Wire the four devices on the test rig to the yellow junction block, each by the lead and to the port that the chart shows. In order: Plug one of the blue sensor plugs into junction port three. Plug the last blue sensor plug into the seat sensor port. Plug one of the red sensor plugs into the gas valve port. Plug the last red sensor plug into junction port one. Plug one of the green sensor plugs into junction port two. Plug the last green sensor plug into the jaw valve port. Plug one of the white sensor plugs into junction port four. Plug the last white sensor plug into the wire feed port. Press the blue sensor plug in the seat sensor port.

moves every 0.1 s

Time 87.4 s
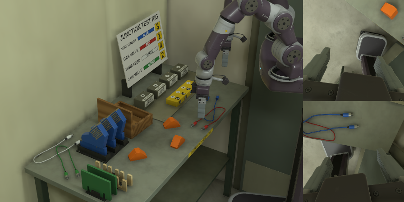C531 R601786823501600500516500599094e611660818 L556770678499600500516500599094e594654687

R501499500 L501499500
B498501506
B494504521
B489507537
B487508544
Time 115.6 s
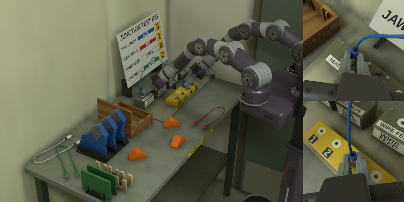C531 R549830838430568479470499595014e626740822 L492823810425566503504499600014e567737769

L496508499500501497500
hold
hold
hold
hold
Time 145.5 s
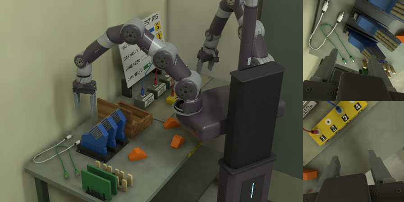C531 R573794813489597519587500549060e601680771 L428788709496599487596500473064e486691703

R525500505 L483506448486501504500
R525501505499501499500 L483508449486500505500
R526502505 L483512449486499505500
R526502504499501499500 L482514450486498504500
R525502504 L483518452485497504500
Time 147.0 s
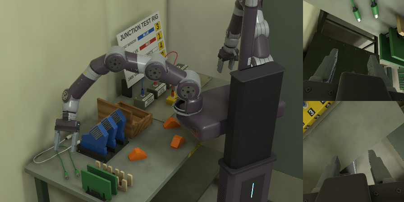C531 R600797819491598517588500548060e615679776 L411810662489579440598500481064e468717694

R502495500498500500500 L501513500500501501500
R504492500497500499500 L500527500
R506494497498501499500 L500537499500501500500
R507499492 L500541499500502500500
R506504489502501501500 L500534500
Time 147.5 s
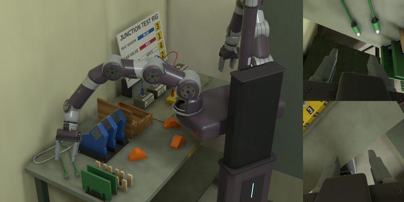C531 R601795818492599514588500547060e616678775 L410823662488579440598500480064e465729694

R506507490504501502500 L501523500500501501500
R505505494 L502510500
L502502500
hold
hold
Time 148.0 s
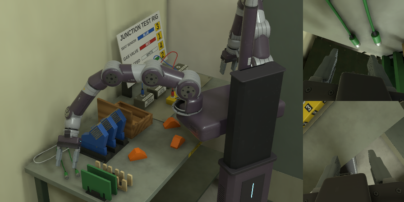C531 R603797815491598518589500546060e616678774 L410831662486579440598500478064e464734694

hold
hold
hold
R501500499
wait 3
L500503498500497500485
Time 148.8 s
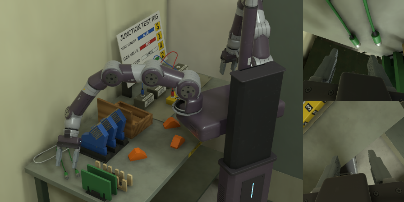C531 R603797814491598518589500546060e616678774 L410831662486579440598500478064e464734694

L499508497500494500500
L500513497501494500500
L500515498501494500500
L500515498501495500500
L501514499
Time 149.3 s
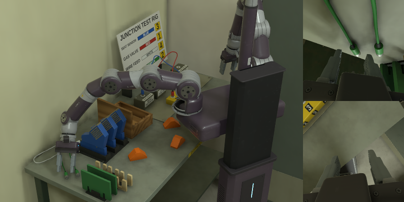C531 R603797815491598518589500546060e616678774 L409839661494580440599500489049e463744694

L501510499
L501508500500500501500
hold
L502502500500500500460
L502502500500500499460
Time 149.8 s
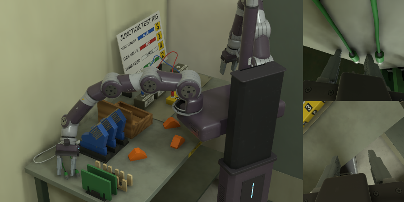C531 R603797814491598518589500546060e616678775 L409842661493579440599501490049e463748694

L502502499501500499460
L503502499500500499481
L503502499500500500500
L503498499
L503493500
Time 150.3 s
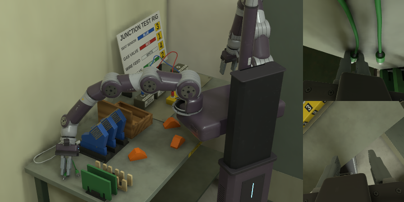C531 R603797814491598518589500546060e616678774 L409842661493580440599500490015e463748694

L502484501
L502476501
L502469500
L502467499
L501478499
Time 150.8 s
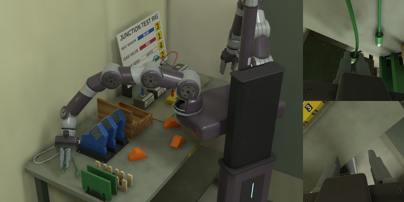C531 R603797815491598518589500546060e616678774 L409829661493580440599501489015e464736694

hold
hold
hold
hold
hold
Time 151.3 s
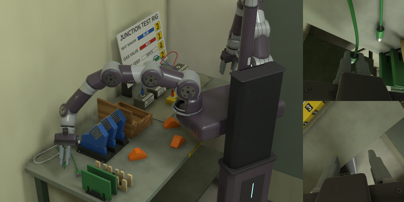C531 R603797815491598518589500546060e616678774 L409828661494580440599500490015e464734694

hold
hold
hold
R501499499 L501497500
R502495499e500495500 L501494500e499494500
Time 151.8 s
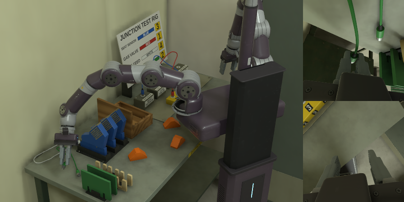C531 R603797814491598518589500546060e616678774 L409827661494580440599500490015e464734694

R502489500e500490501 L502489499e499489500
R501484500e499484501 L501483499e500485500
R501480499e499480500 L501478500e500481500
R502475499e500477498 L502474500e500476500
R502472500e501475496 L502472499e500474500
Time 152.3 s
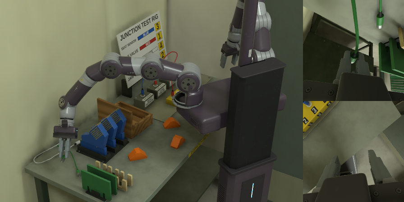C531 R603786814491598518589500546060e616669774 L409817661493580440599500490015e464725694

R502474500e500476497 L501473499e500475500
R501477500e500478500 L501475500e500478500
R501478500e499479501 L502478500e500480500
R501478500e499478501 L501478500e500480500
R502478499e499478501 L501477500e500479500
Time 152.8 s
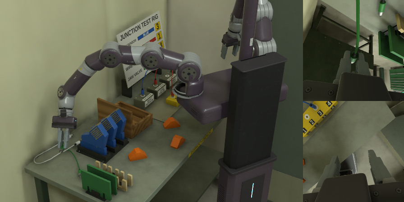C531 R603773815491598518589500546060e617656773 L409804661494580440599500490015e464712694

R502477499e500477500 L501475499e500477500
R502477499e500478500 L502475499e500477500
R502478500e499478500 L502477499e500479500
R501479500e499479501 L501478500e499480500
R501478500e499479500 L501478500e499479500
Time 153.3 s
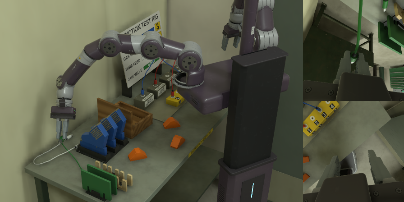C531 R603762815491598518589500546060e617644773 L409793661494580440599500490015e464700694

R501478499e500478500 L501477500e500479500
R502478499e500478500 L502477499e500479500
R502478499e500479500 L502477499e500479500
R502479500e500480501 L502478500e500480500
R502483500e499481504 L501481500e499483500
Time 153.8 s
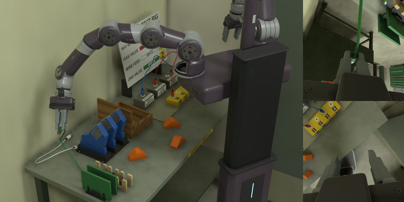C531 R603750815491598518589500546060e617633773 L409781661494580440599500490015e464688694

R502488500e498485506 L501487500e499488500
R501493499e499492503 L501493500
R501497499
L502498499
hold
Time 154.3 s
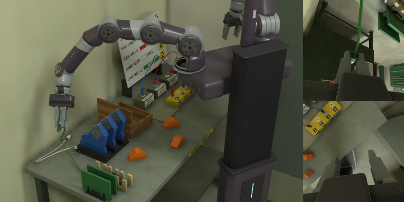C531 R603748814491598518589500546060e616629774 L409778661493580440599500490015e464685694

hold
R502499500500500500534
L503494501504498500500
L505490502508496499500
R502500499 L507486503512494499500
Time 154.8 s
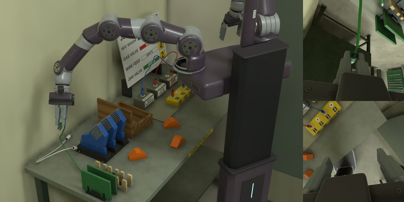C531 R603748815491598517589500546094e616629774 L410777662495583444600500492015e464682693

L508483503514493499500
L508481504515492500500
L508481504515492500500
L508481505515491500500
L507481505515491500500
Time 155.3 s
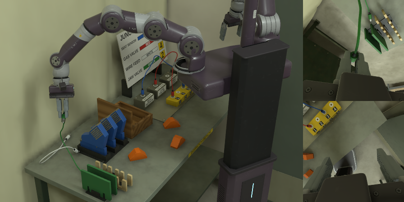C531 R603748815491598518589500546094e616629775 L414767664502595470600500508015e467671686

L507480505514490501500
L507479505514489502500
L507479504513489502500
L506479504512488502500
L506479504511487503500
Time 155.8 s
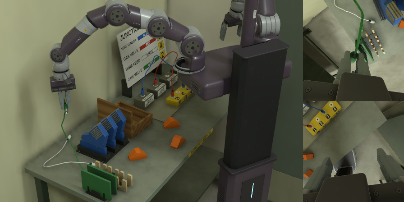C531 R603748814491598518589500546094e616629775 L416757667502600493596500529015e471661680

L506479504510487503500
L506479504510486503500
L505479504509486504500
L504479503508485504500
L504478503507485503500
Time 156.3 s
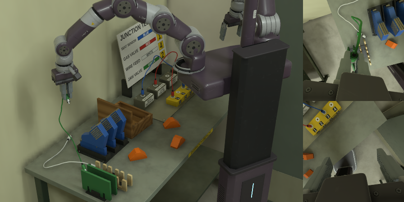C531 R603748814491598518589500546094e616629775 L418747669495600507586501550015e478652676

L504478503506485503500
L503479502505485504500
L503479502505485504500
L503479503505485504500
L503479502504485504500
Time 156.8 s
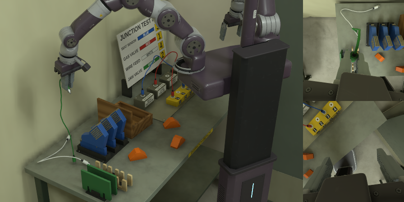C531 R603748814491598518589500546094e616629775 L419736670484598514567500575015e485643676

L503478502504485505500
L502478502504485505500
L502478502503485505500
L502479502503485505500
L502478502503485505500
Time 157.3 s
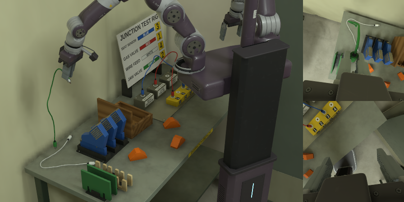C531 R603748814491598518589500546094e616629775 L419724672471595514543500590015e493635678

L502479501502486505500
L502481501502487504500
L502485501501490503500
L501490500501493503500
L501495500
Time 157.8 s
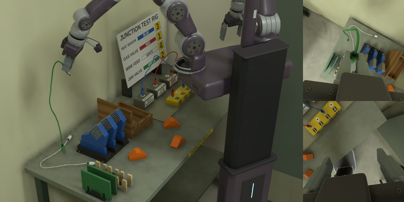C531 R603748815491598518589500546094e616629775 L420717672462592510525499597015e500630680

hold
hold
hold
hold
hold
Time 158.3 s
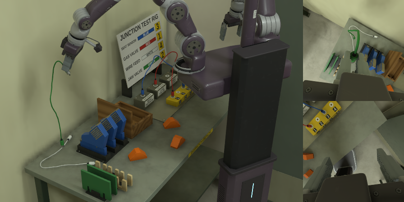C531 R603748814491598518589500546094e616629775 L420717672462592510525499597015e500630680

hold
hold
hold
hold
hold
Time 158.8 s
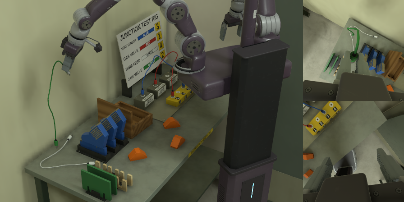C531 R603748814491598518589500546094e616629775 L420717672462592510525499597015e500630680

hold
hold
hold
hold
hold
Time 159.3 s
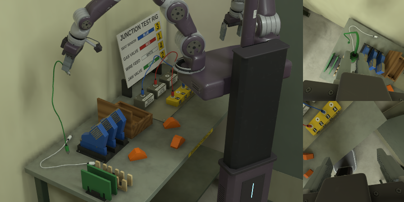C531 R603748814491598518589500546094e616629775 L420717672462592510525499597015e500630680

hold
hold
hold
hold
hold
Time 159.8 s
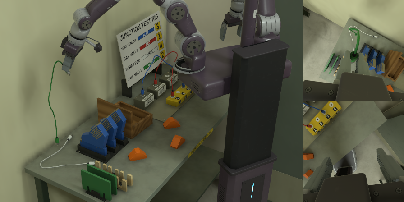C531 R603748814491598518589500546094e616629775 L420717672462592510525499597015e500630680

hold
hold
hold
hold
hold
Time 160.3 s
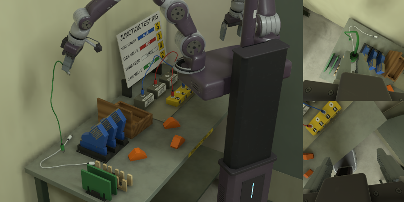C531 R603748814491598518589500546094e616629775 L420717672462592510525499597015e500630680

hold
hold
hold
hold
hold
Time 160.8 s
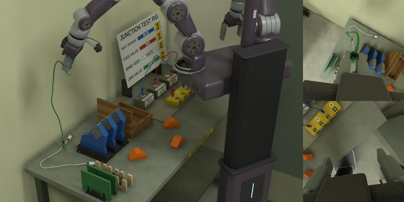C531 R603748814491598518589500546094e616629775 L420717672462592510525499597015e500630680

hold
hold
hold
hold
hold
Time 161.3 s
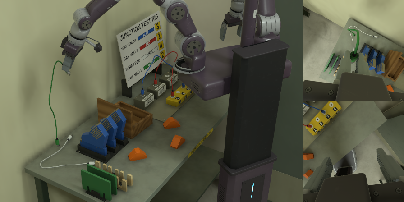C531 R603748814491598518589500546094e616629775 L420717672462592510525499597015e500630680

hold
hold
hold
hold
hold
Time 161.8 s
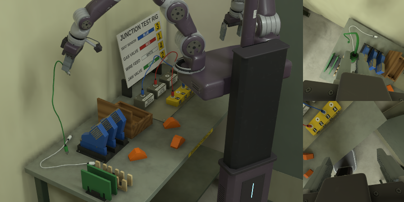C531 R603748814491598518589500546094e616629775 L420717672462592510525499597015e500630680

hold
hold
hold
hold
hold
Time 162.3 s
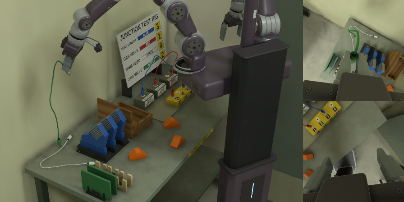C531 R603748814491598518589500546094e616629775 L420717672462592510525499597015e500630680

hold
hold
hold
hold
hold
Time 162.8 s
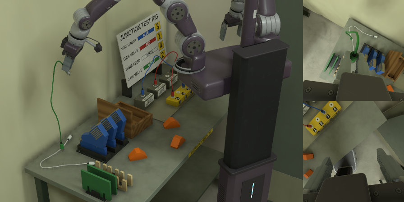C531 R603748814491598518589500546094e616629775 L420717672462592510525499597015e500630680

hold
hold
hold
hold
hold
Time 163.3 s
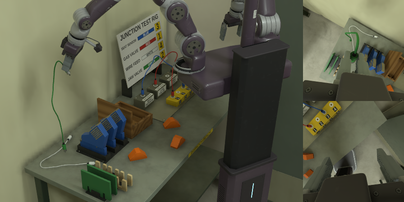C531 R603748814491598518589500546094e616629775 L420717672462592510525499597015e500630680

hold
hold
hold
hold
hold
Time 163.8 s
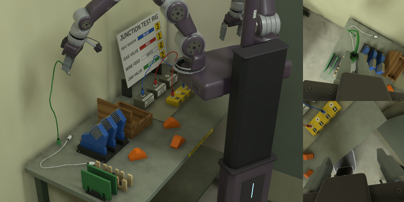C531 R603748814491598518589500546094e616629775 L420717672462592510525499597015e500630680

hold
hold
R501500499500497500500 L501495502
R500502499500494500500 L501491505499501501500
R500502500500492500500 L500484510
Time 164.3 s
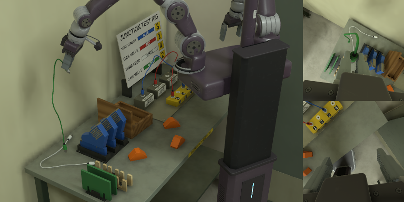C531 R602748814490598517586500551094e616629775 L419715674462592510525501597015e501629681

R500502500499491500500 L499478515500502502500
R500501500498491499500 L499472519501503503500
R500501500498491499500 L500468523502503504500
R500500500499491499500 L502465526502503504500
R500500500499491499500 L503462530502504505500
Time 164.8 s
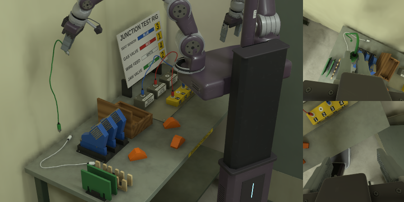C531 R602749814489599513576500565094e616630776 L419699686457589513530501595015e508625685

R500501500498491498500 L506460533502504505500
R500502500498490498500 L509460536502504504500
R499502500499489499500 L513461538502505504500
R499502499499488499500 L518464539502505503500
R499504499499488499500 L524468539502505503500
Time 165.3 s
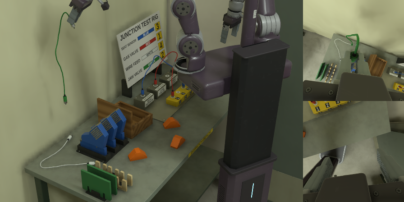C531 R600750815490599508561500579094e615632778 L425679706451585519537501593015e520620691

R498505498500488499500 L529472539501505502500
R497507497500487500500 L535480538501505500500
R496508497500487501500 L540487536500506499500
R495510496501488502500 L545496532499506497500
R494510496501488502500 L549503528499505496500
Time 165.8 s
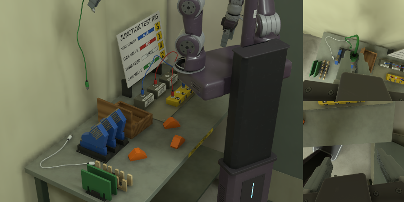C531 R598755814488599505543500591094e614635781 L443671724452585522545502589015e536617692

R494511495501488502500 L550511523499504495500
R494512494501488503500 L551516519498504494500
R494512494502489504500 L551521515497504493500
R494512494501490504500 L550524512497504493500
R493512494501491504500 L547527508497503493500
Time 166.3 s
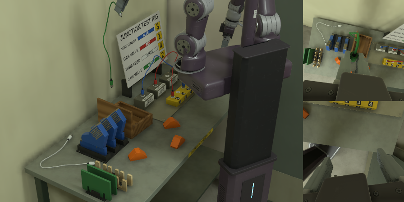C531 R594762811480598504521501598094e613640785 L472682735463590521551501586015e549617686

R493512494501491504500 L544527506497502493500
R494511494501492504500 L539526504497502493500
R494510494501493504500 L535525502497502493500
R495509495501494503500 L531523501497502494500
R495508495500495503500 L527521500497501495500
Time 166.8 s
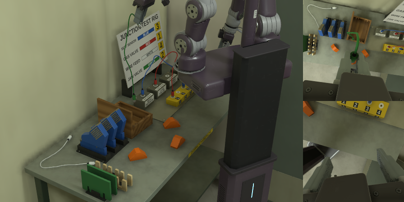C531 R591769808474596502507500600094e612647785 L490695737472595516554501584015e552618681

R495508496500496503500 L523518499498501495500
R496507496500496502500 L519515498498501496500
R496507496500496502500e498508504 L514511498498501497500
R496507496500497501500e498506505 L510508499499501497500
R498504498 L506504499
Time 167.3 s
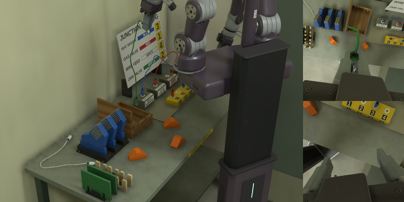C531 R589773807471596500501501600094e612651787 L498702737478597514555501583015e551618680

L502501499
hold
hold
hold
hold
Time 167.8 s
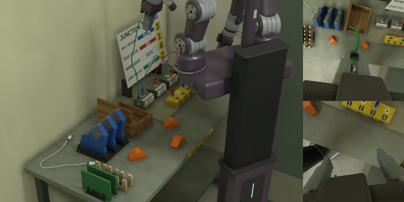C531 R588773807471596500501500600094e612651787 L499702737479597514555500583015e551618680

L499500499
R499499500
hold
R500499499
hold
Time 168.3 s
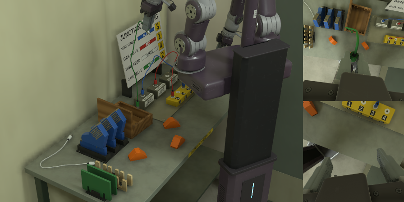C531 R588773807471596500501500600094e611651787 L498702737479597514555500583015e550618680

hold
hold
B500495503
B501485509
B502473516
